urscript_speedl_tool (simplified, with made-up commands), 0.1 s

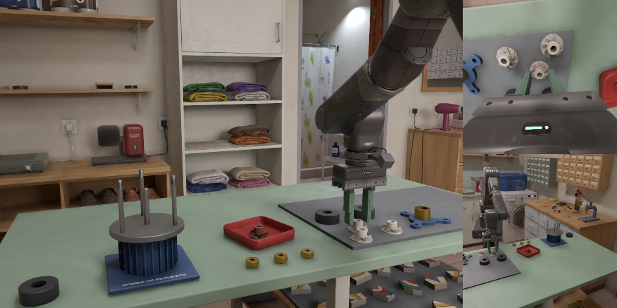R 279 280 838, 0 100 0, -94 0 -35, 35. Camera 318, 0 16 99, 100 1 0

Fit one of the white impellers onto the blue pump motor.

speedl(in_tool([-0.001, -0.004, 0.015, -0.02, 0.03, -0.01]), a=5)
rq_move(182)
